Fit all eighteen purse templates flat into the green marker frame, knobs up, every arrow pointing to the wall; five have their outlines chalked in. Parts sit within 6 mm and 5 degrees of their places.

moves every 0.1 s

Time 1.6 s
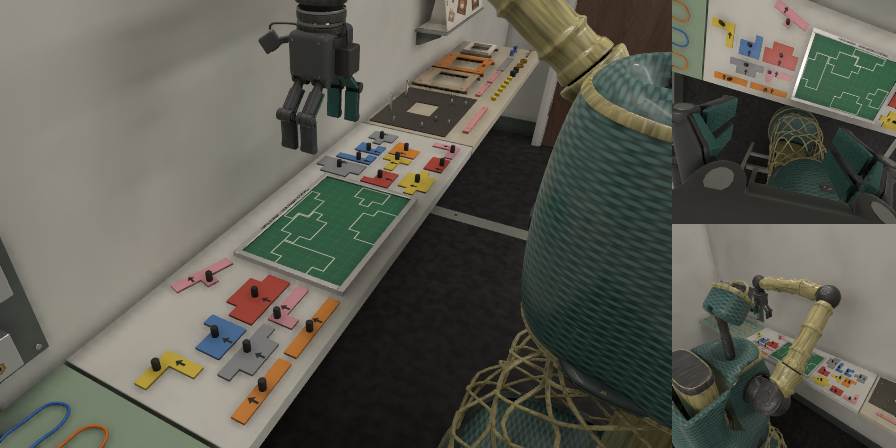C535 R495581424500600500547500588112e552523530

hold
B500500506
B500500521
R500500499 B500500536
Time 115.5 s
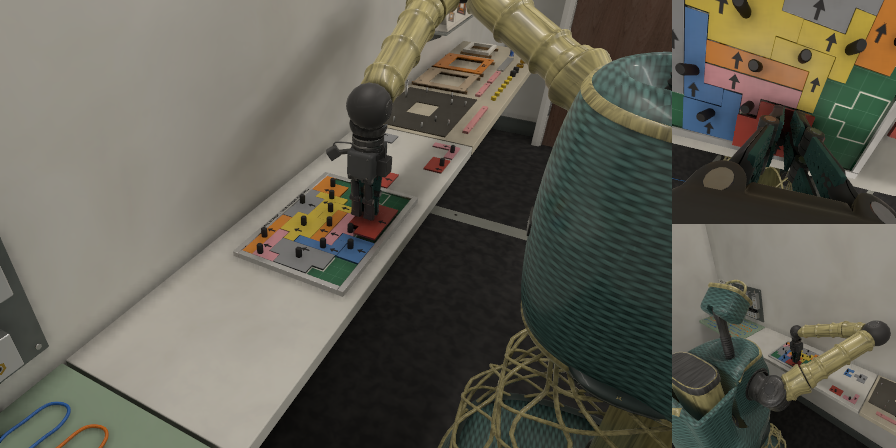C535 R516654488500600500547500588012e572555586

R501506499
R500504499
R500502499500501500500
R500501498
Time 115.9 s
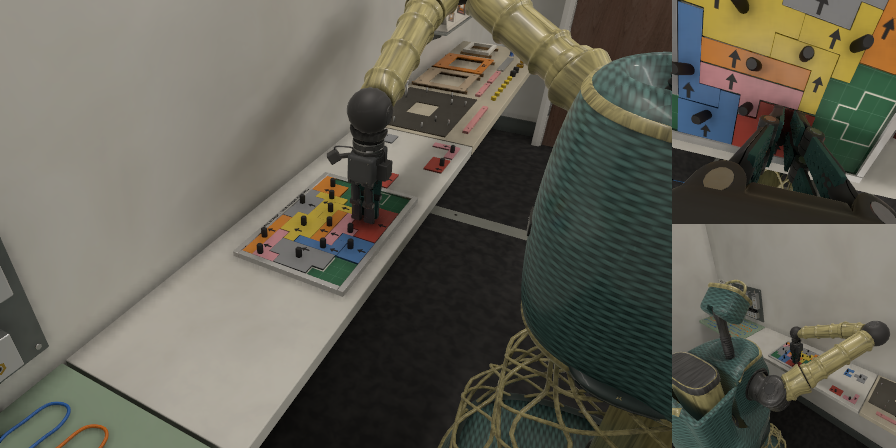C535 R516656487500600500547500588012e571556585

R500501499
R500502499
hold
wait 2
R500502500500500500514
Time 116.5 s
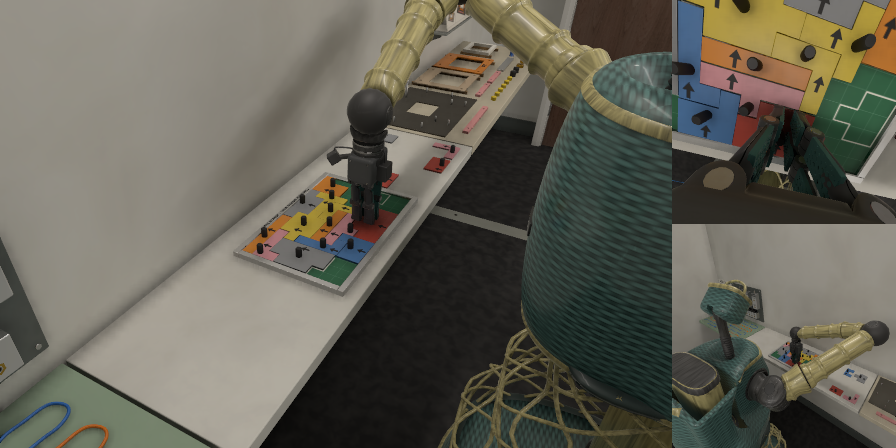C535 R516656487500600500547500588012e571556585

R500502500500500500509
hold
hold
R500494499500500500507
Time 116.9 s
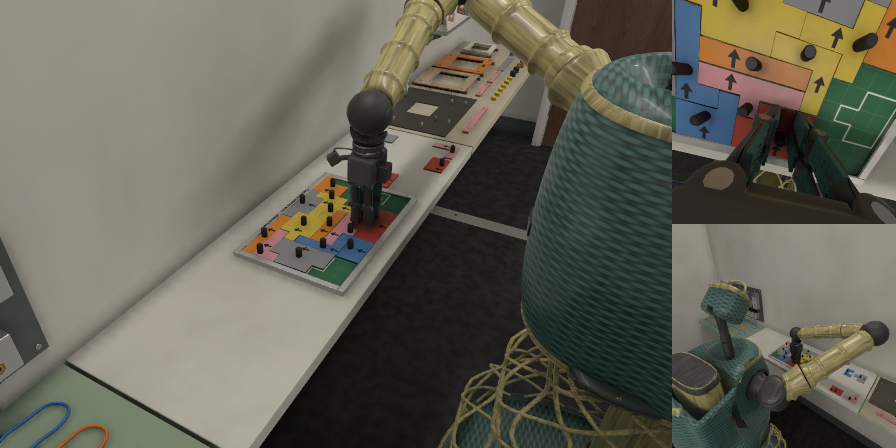C535 R516657487500600500547500588021e571556585

R500487499
R503479504
R509473513
R518476524
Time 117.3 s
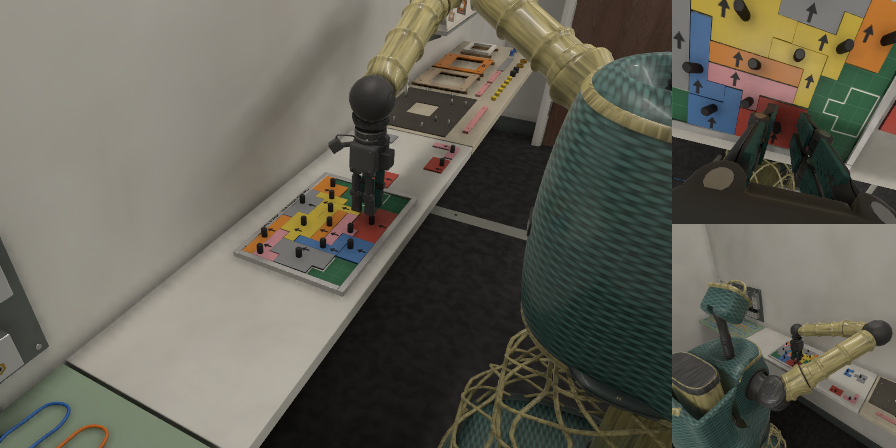C535 R517649490500600500547500588028e577552587

R526487535
R531496542
R532499545
R532500545e563523527
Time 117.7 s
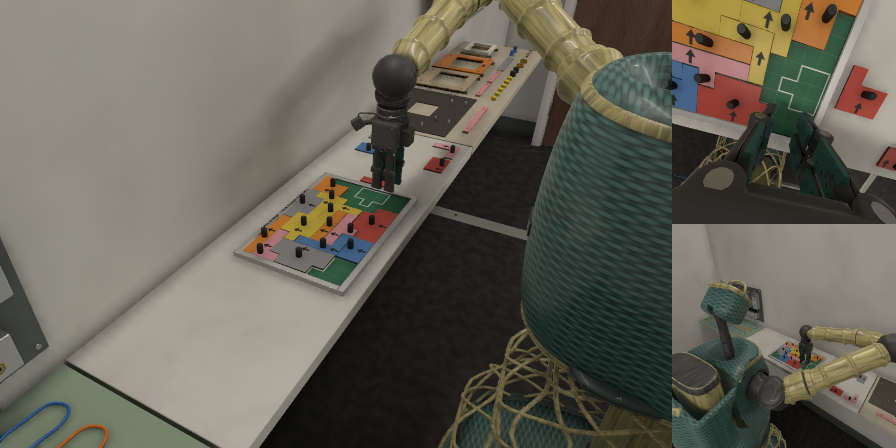C535 R528645504500600500547500588028e601556599

R532500545
R532501545
R532500545
R532500544
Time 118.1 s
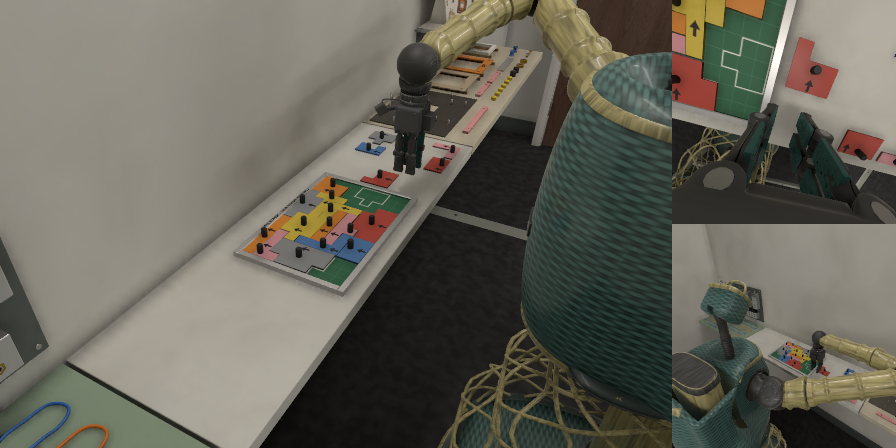C535 R542645524500600499547501588028e630569608

R532500544
R532502545
R532503545
R529506541
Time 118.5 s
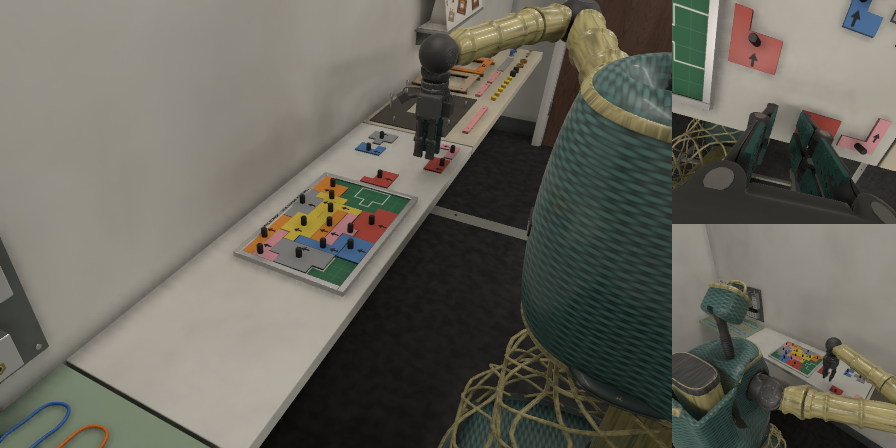C535 R557645546500600499547501588028e660587610

R525511534
R517513525
R509513514
R503509506
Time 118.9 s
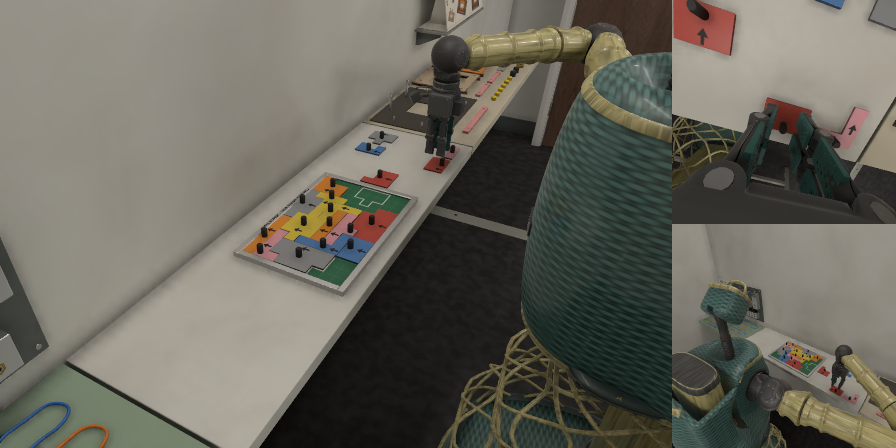C535 R565650557500600499547501588028e674600607

R501504501
hold
hold
hold
hold
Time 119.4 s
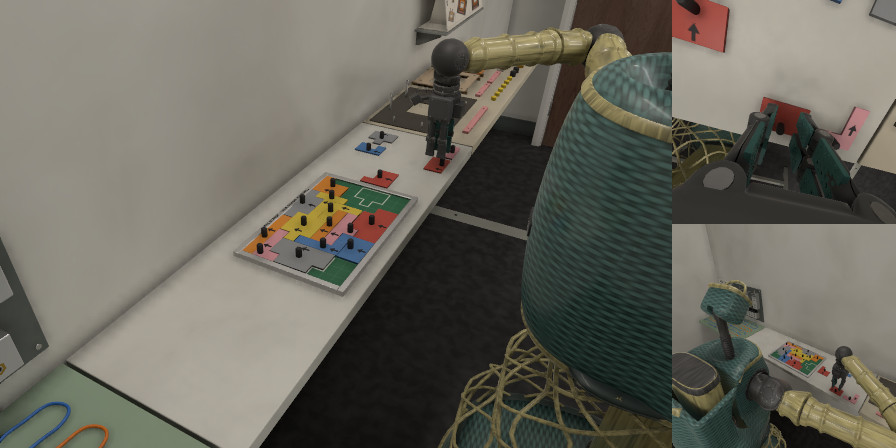C535 R565652558500600500547500588028e675601607

hold
R499506500
R498513500500499500496
R498514499
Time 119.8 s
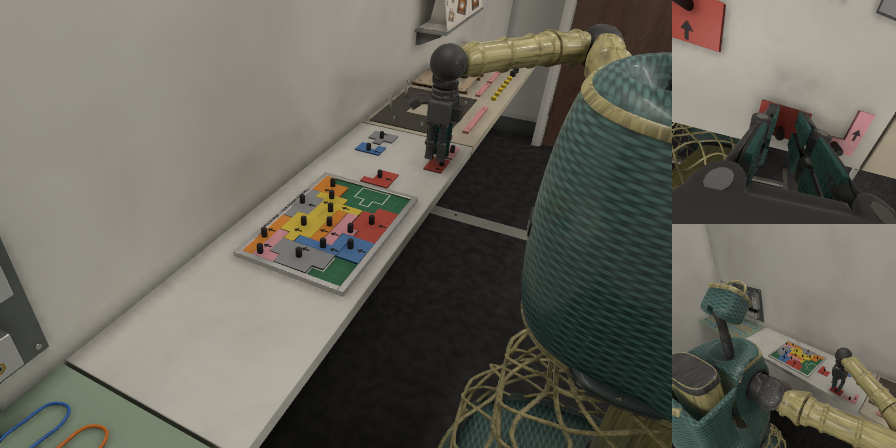C535 R565655558500600500547500588024e674601607

R499510499
R500505499
hold
R500500500
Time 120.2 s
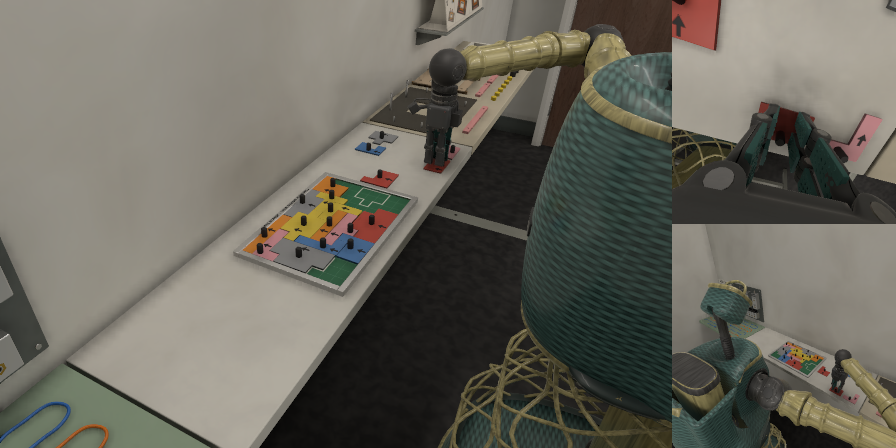C535 R565657557500600500547500589024e674601607

R500500500500500500483
hold
hold
hold
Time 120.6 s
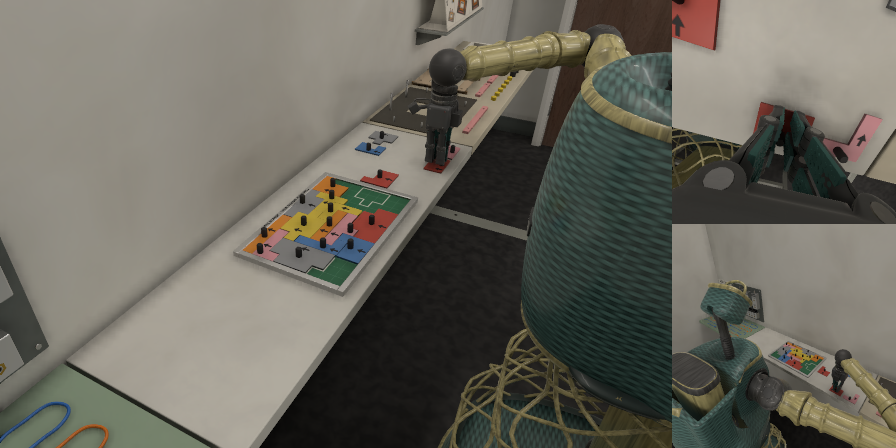C535 R565658558500600500547500589012e674601607

R500498499
R500491499
R499482498
R495472492
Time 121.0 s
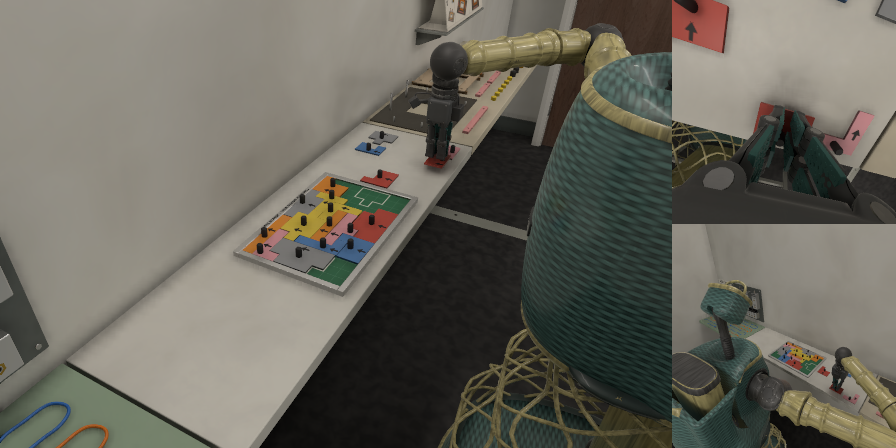C535 R564652557500600500547500589012e674600607

R490468484
R481476470
R474488458e446456507
R470496453
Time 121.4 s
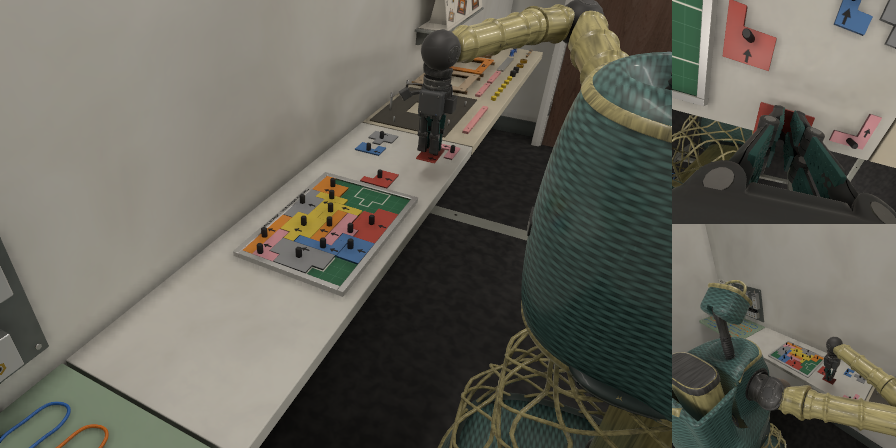C535 R557644546501600501547499588012e658585610

R470499452
R470499452
R470500451
R470502452
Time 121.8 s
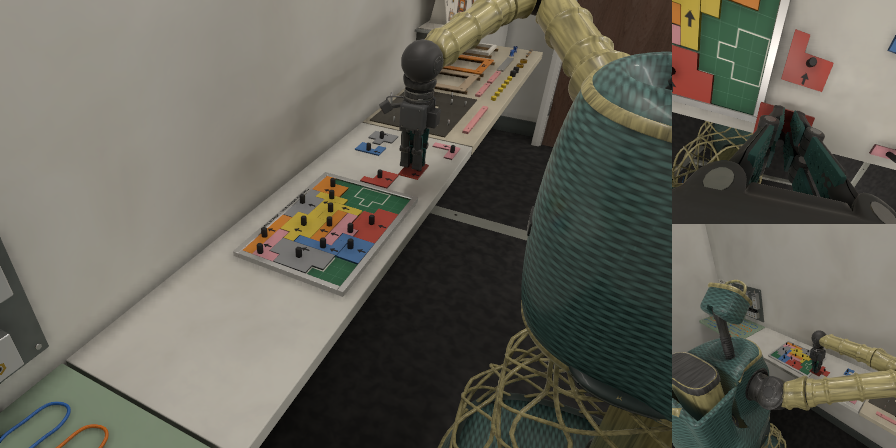C535 R545643525501600501547499588012e629566608

R471504455e436475484
R476507462e446485485
R482510471
R489509482
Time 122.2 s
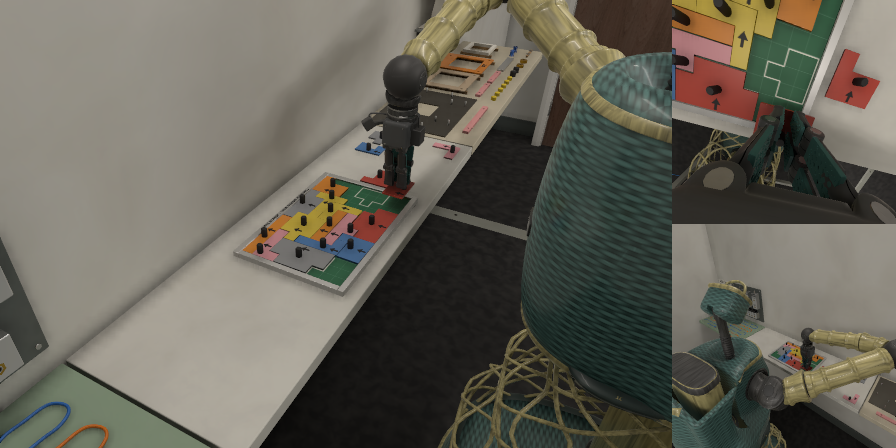C535 R534647507501600501547499589012e604557601

R494507492
R498504497
hold
R500500500
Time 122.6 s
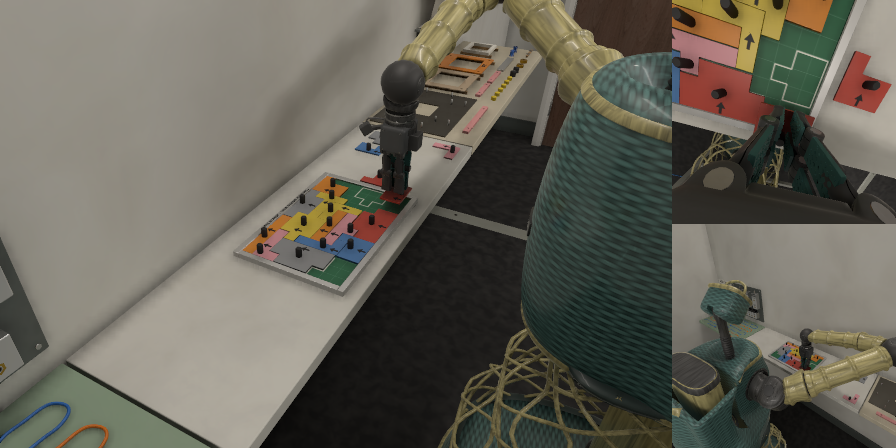C535 R533648506500600500547500589012e601557600

R500500501500501500500
hold
R500500500
hold
hold
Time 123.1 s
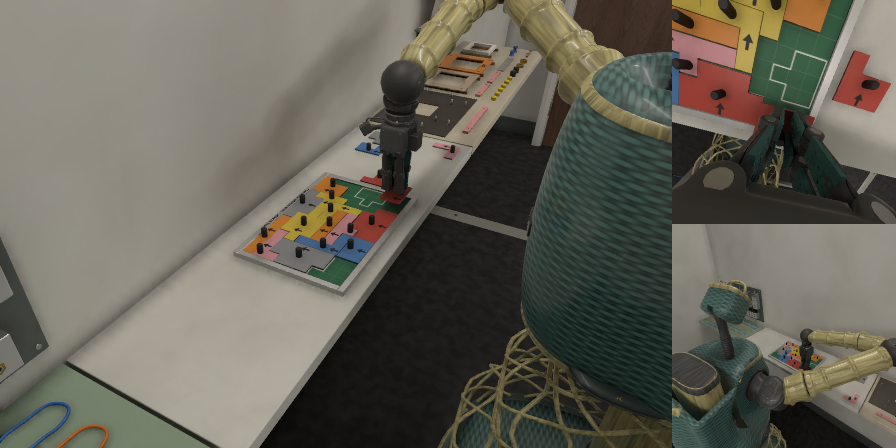C535 R533649506500600500547500588012e601558600

R499508500
R498516501
R498516501
R500511500
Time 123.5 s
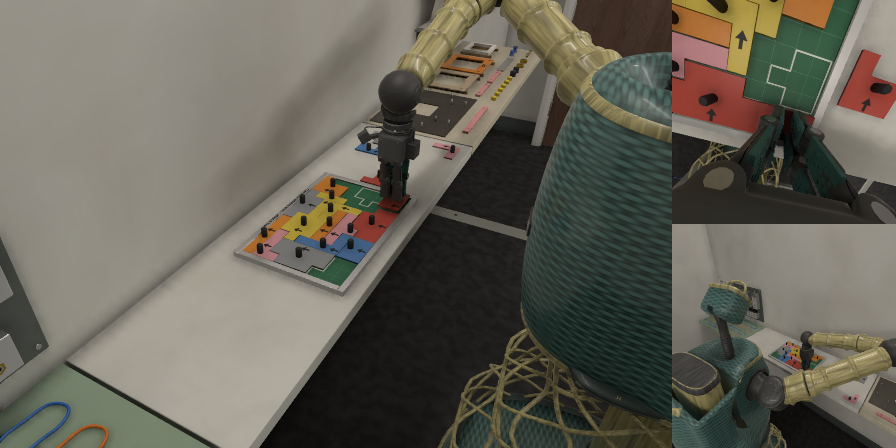C535 R532654507501600500547500588012e599560600

R500506500
R500503499
R501502499
R502502499
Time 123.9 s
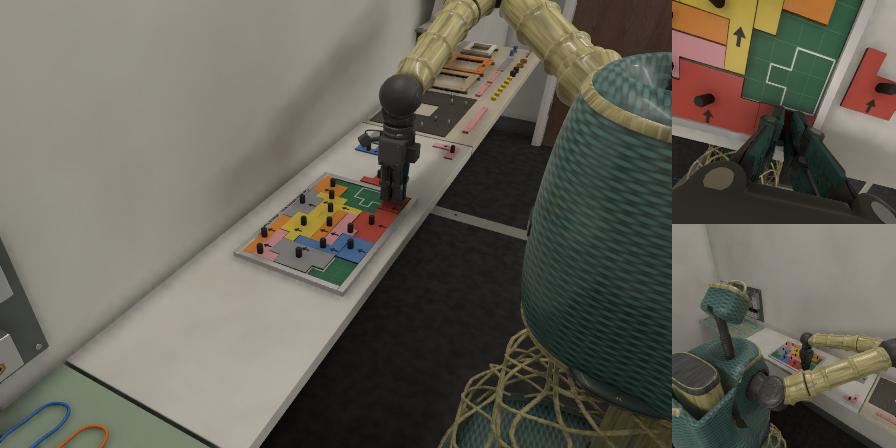C535 R532656507500600500547500588012e598560600

hold
R500502500
hold
R500501500
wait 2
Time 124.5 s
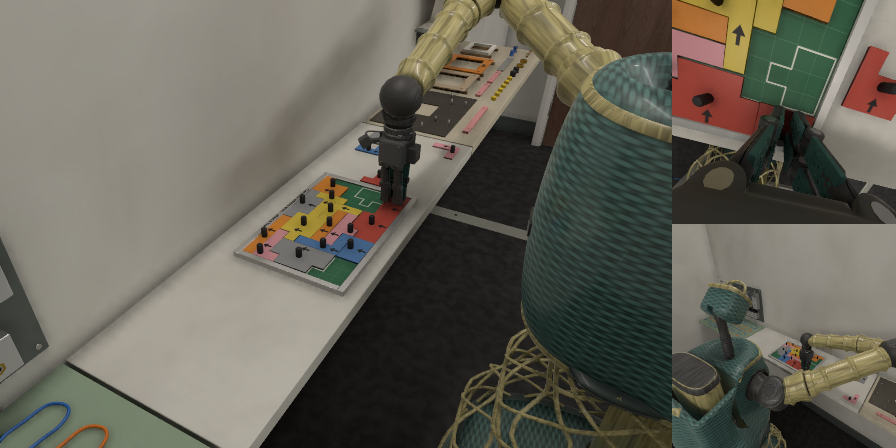C535 R533656506500600500547500588012e598561600

R500501500501500500515
R500501500501500500509
hold
hold
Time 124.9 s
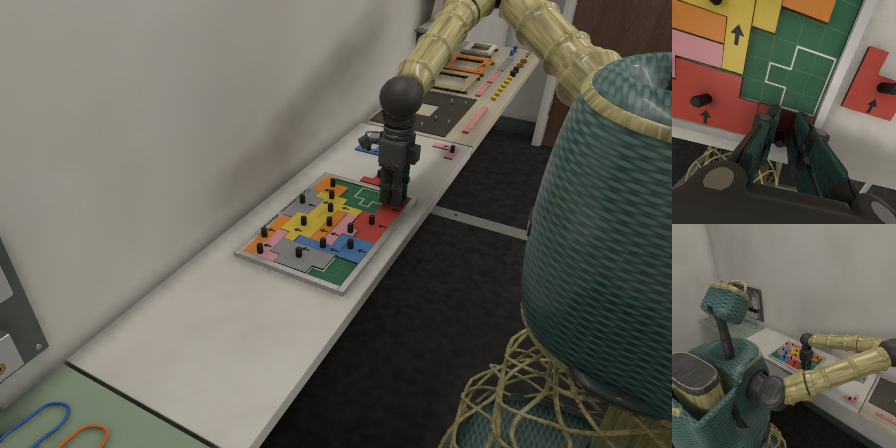C535 R533657507500600501547499588021e598560600

R500495499500500500507
R500488499
R503480504
R507474511
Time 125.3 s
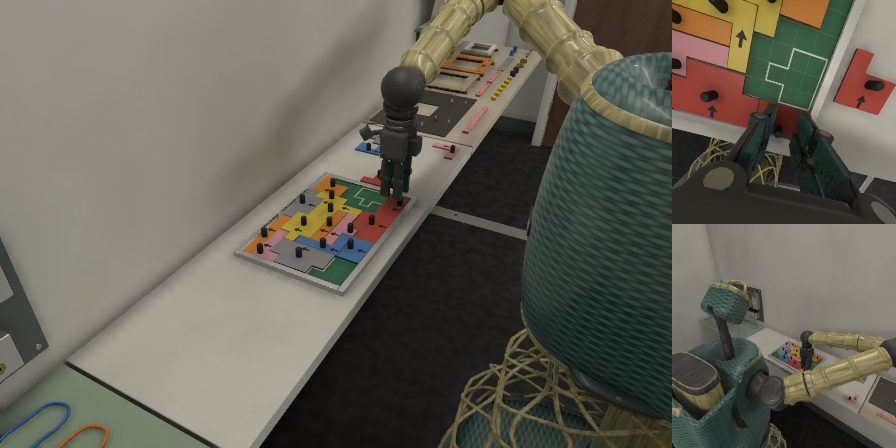C535 R533652507500600501547499588028e601559600

R514477523
R522486535e555518518
R527495543
R528499545
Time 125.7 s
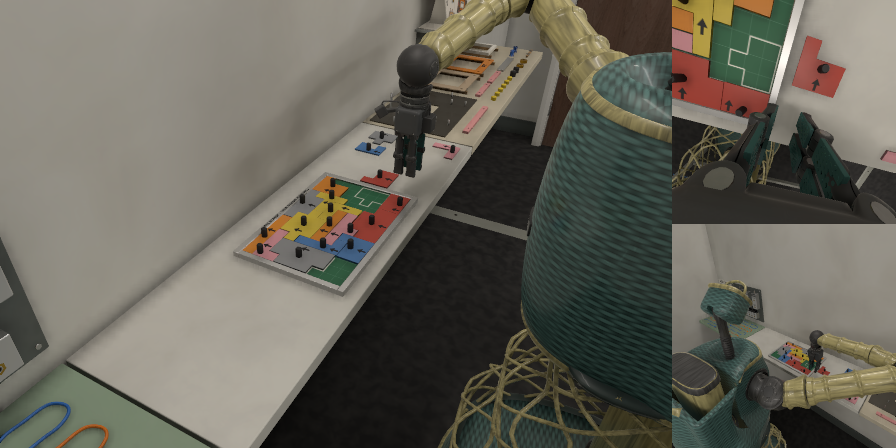C535 R543645524500600500547500588028e623565607

R528500545
R528501545
R529501545
R529501546
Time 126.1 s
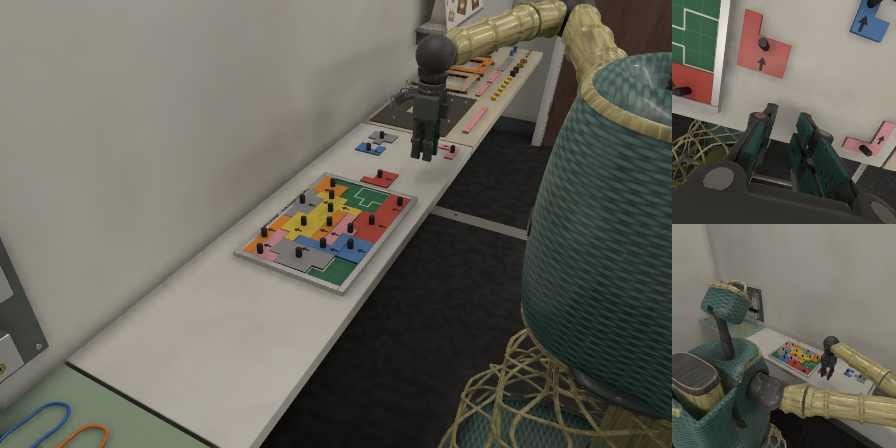C535 R553645541500600499547501588028e652581610

R528500546
R528500545
R528502545
R528504545
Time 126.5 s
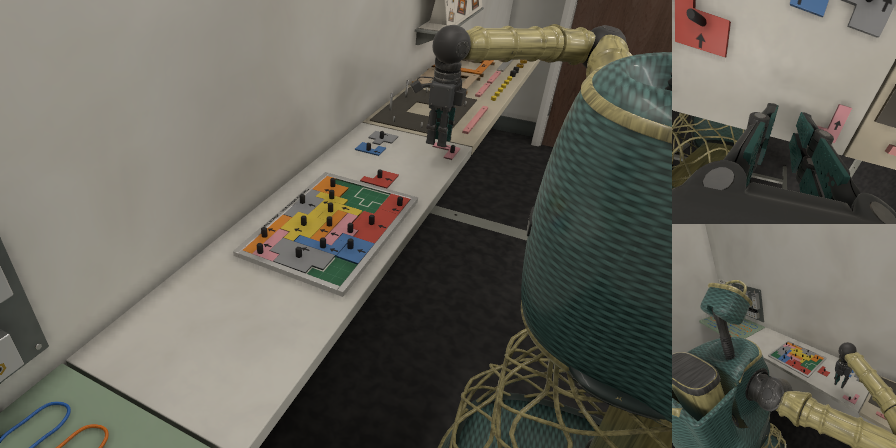C535 R567645563500600499547501588028e676602607

R525507541
R521511534
R515513524
R508512513e514509494
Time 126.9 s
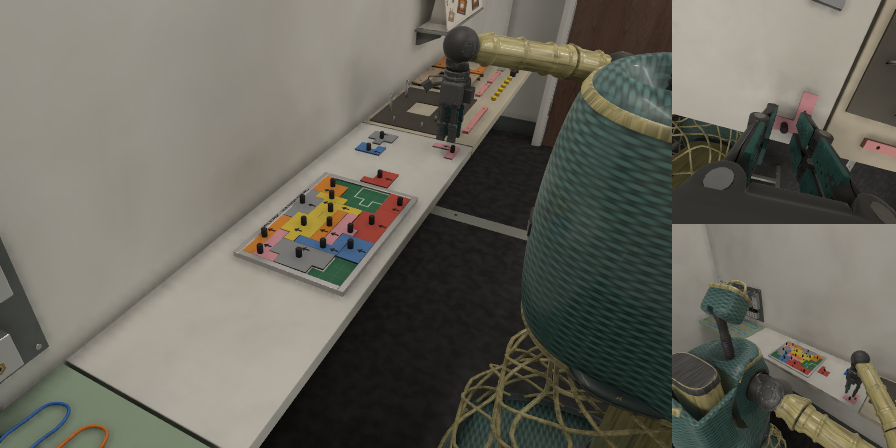C535 R575649576500600499547501588028e690617601

R503508505
hold
R499500500500499500500
hold
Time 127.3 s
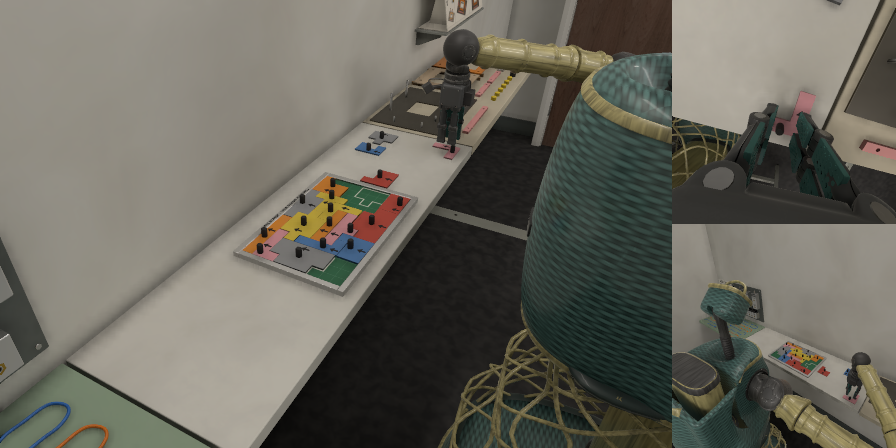C535 R575652577500600500546500589028e691617600

R500500499
hold
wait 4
R499499499
hold
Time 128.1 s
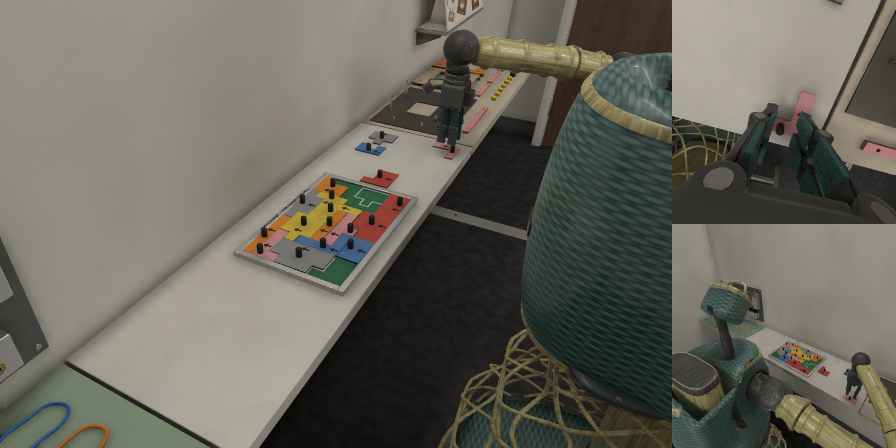C535 R575652577500600500546500589028e691617600

hold
R500500500
R500501500
R499507499
R499512498500501500496
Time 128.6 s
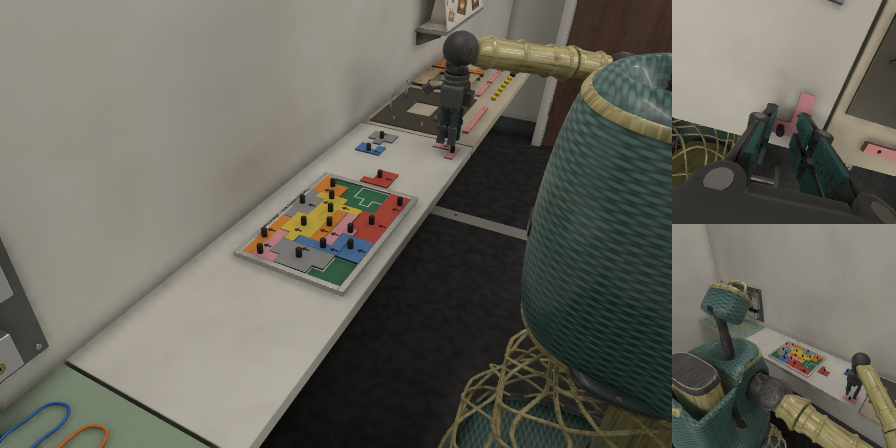C535 R575653577500600500546500589028e691617600

R500513499
R500511499
R500506499
hold
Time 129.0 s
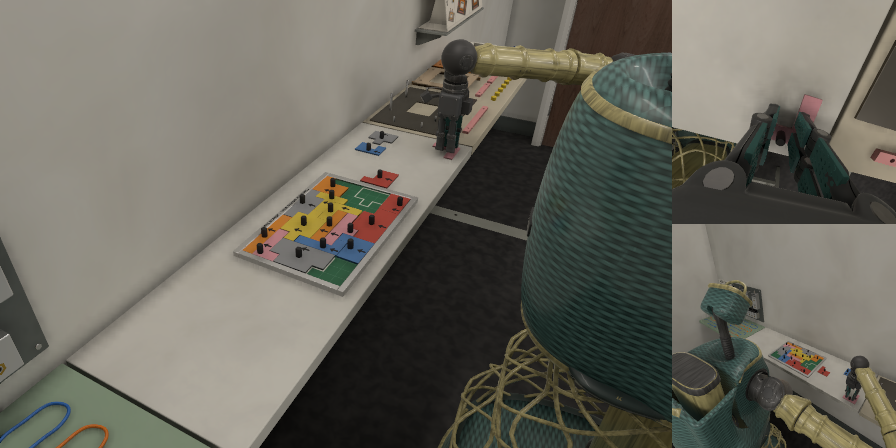C535 R575658577500600500547500588024e692617600

hold
R500499500500500500483
hold
hold
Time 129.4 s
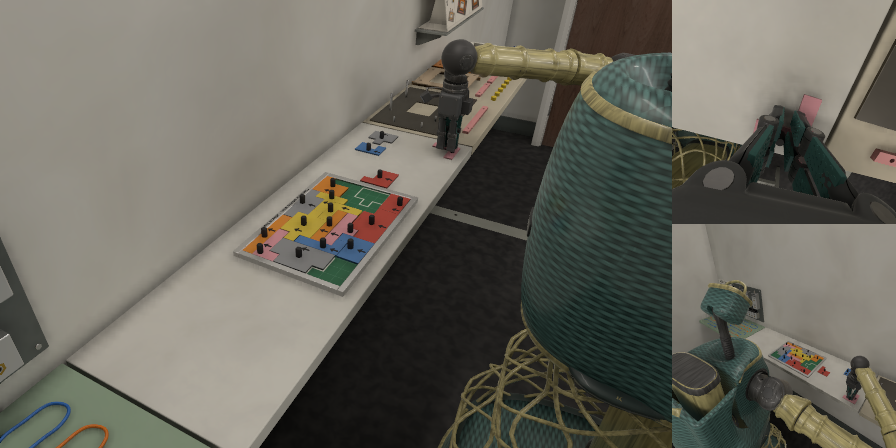C535 R575657577500600499547500588012e692617600

hold
R500498499
R500492499
R499484499
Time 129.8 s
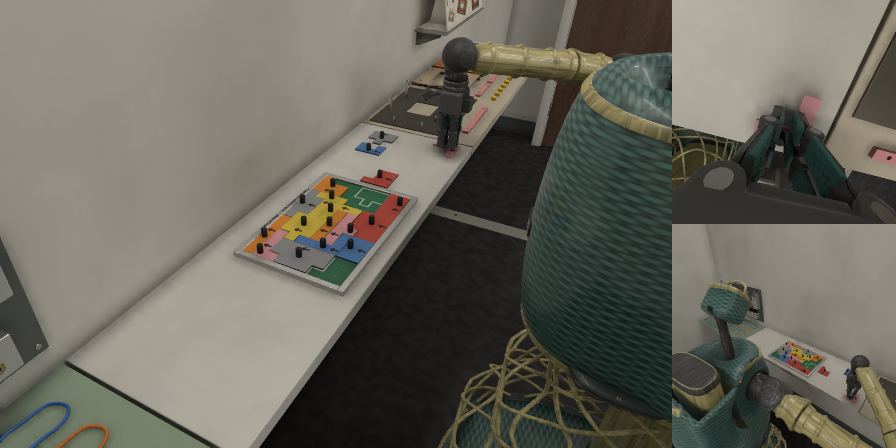C535 R575655577500600500547500588012e692617600

R495474496
R488469490
R476475480
R465486472
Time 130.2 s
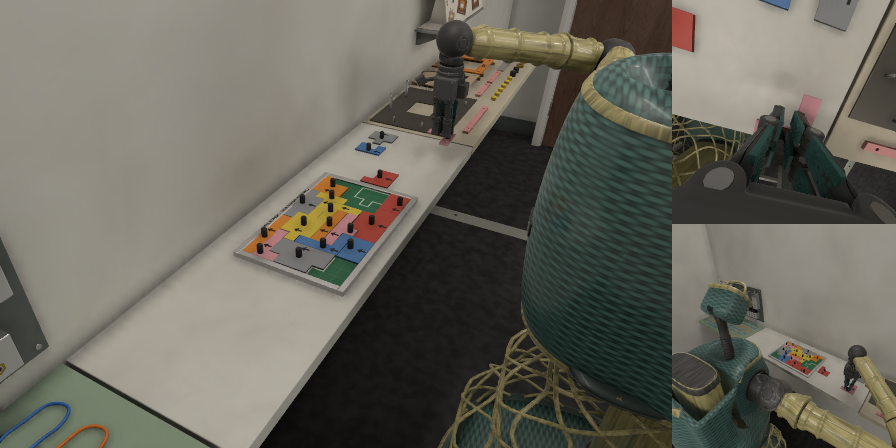C535 R570645572500600500547500588012e683609604

R459494468
R458498467
R458500467
R458499467
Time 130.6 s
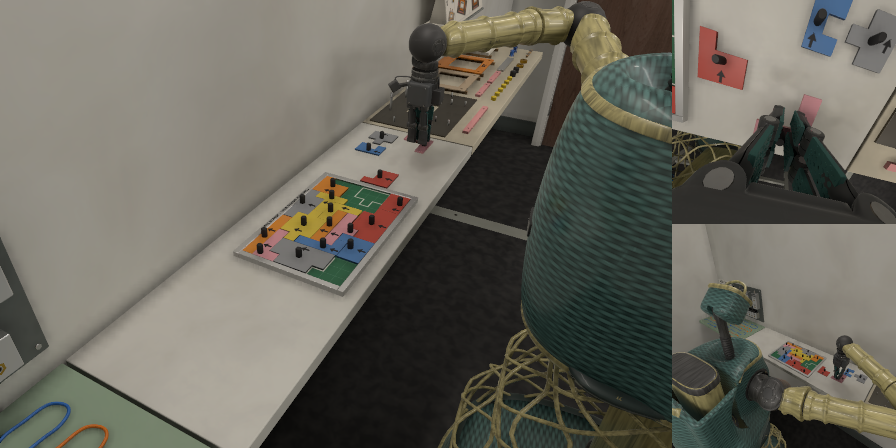C535 R550644557501600500547499588012e660587610

R458499466
R458500466
R458500467
R458500467
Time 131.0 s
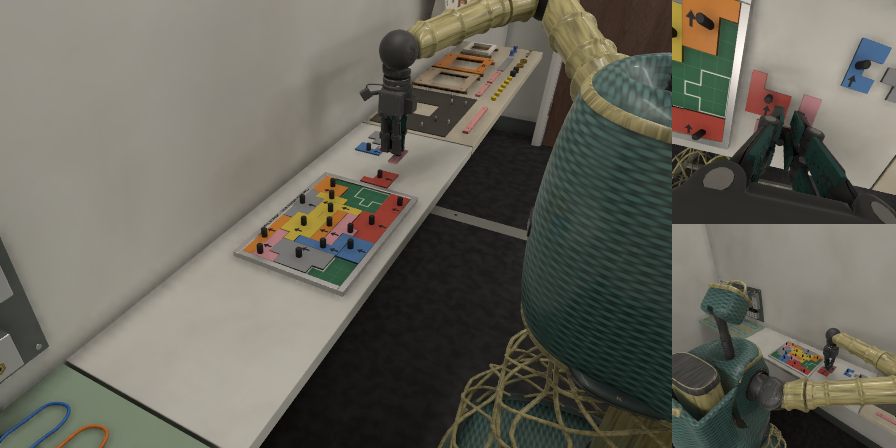C535 R534644544501600500547499588012e634570609

R458500467e441477489
R458500467e443481487
R459502468e445484485
R461504469e448487483
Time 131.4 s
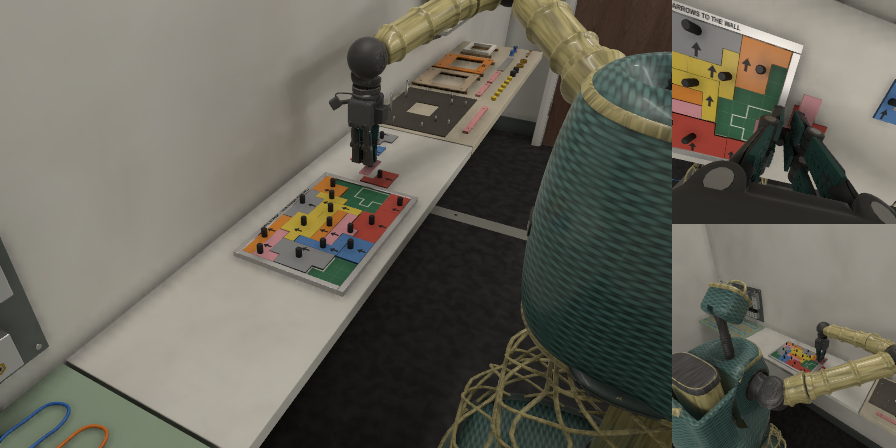C535 R516644530501600500547499588012e608560603

R468508474e457493485
R476510481
R486509490
R494506496
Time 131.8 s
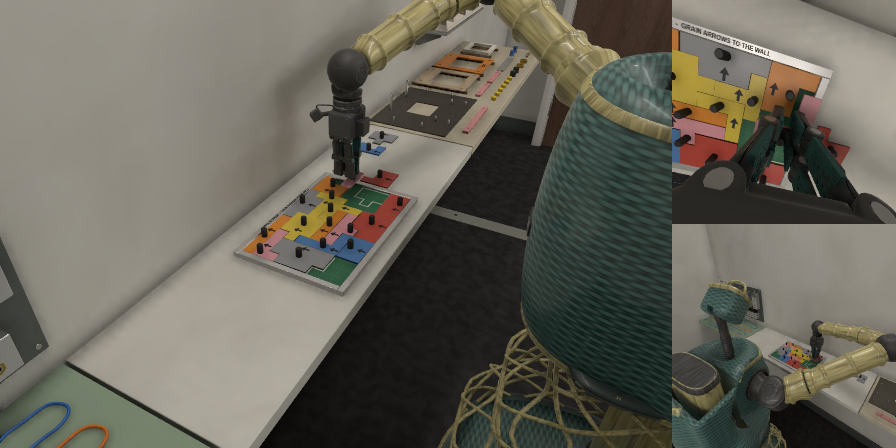C535 R505648521501600500547500588012e593558597

R498503499
hold
R500501500
hold
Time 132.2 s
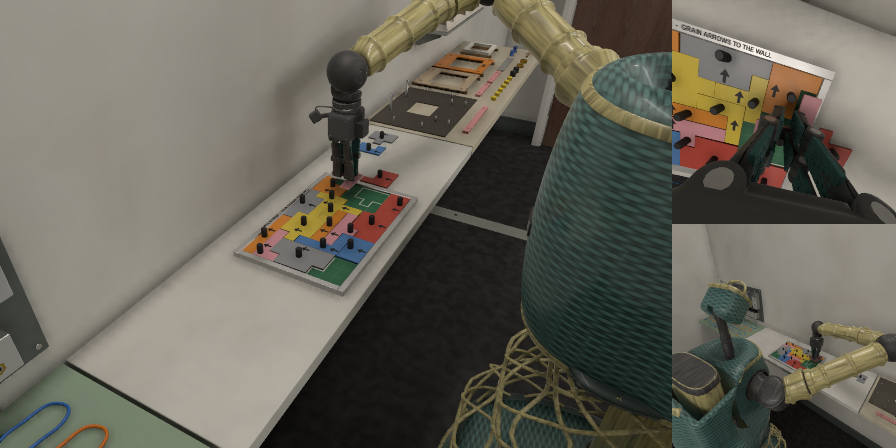C535 R505649521500600500547500588012e593558597

hold
hold
R500508500
R499515500500499500500
R499515500
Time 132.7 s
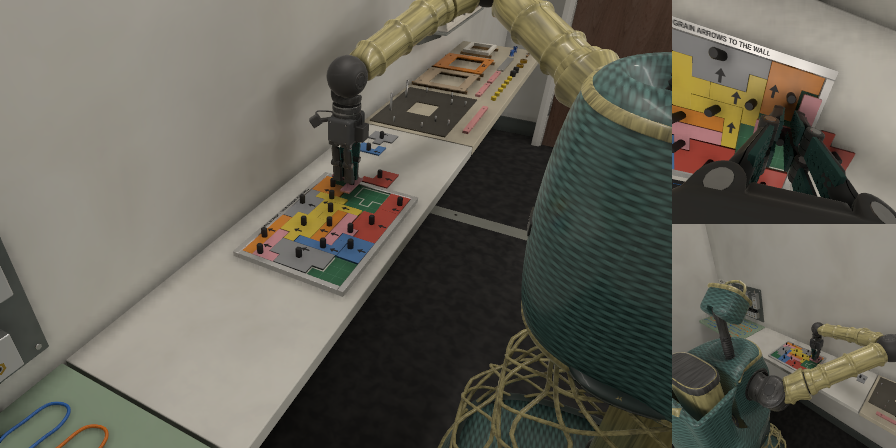C535 R505652521501600500547500588012e592560597

R500510500
R501506499
R500504499
R499503500
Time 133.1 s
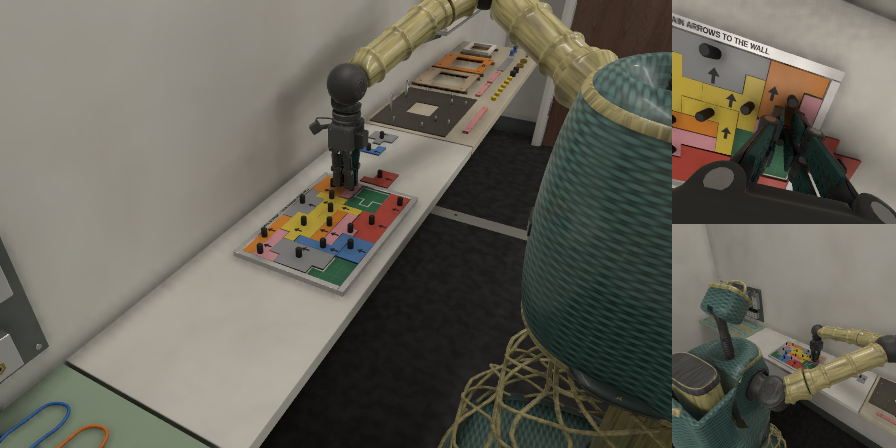C535 R505655521500600500546500589012e591561597

R498502501
hold
R499501500
hold
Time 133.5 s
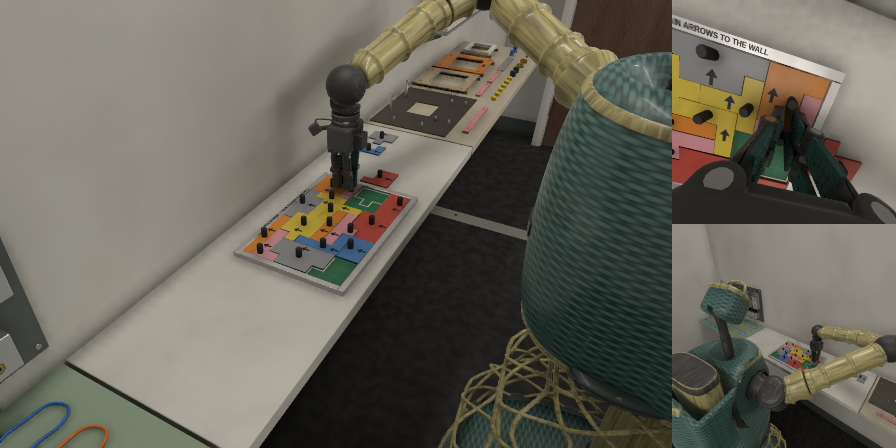C535 R505656521501600500547500588012e590561597

R500501500
hold
hold
R499501500500500500514
R499501500500500500509
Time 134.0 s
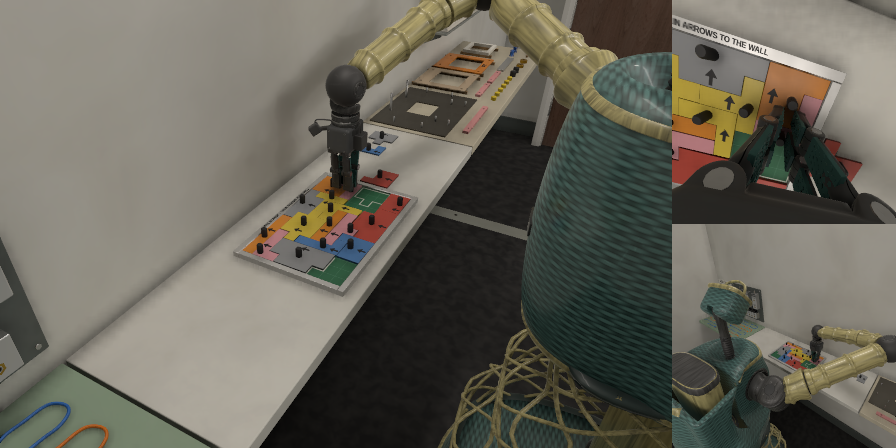C535 R505656521501600499547500588020e590561597

hold
hold
R501495499501500500507
R500488500
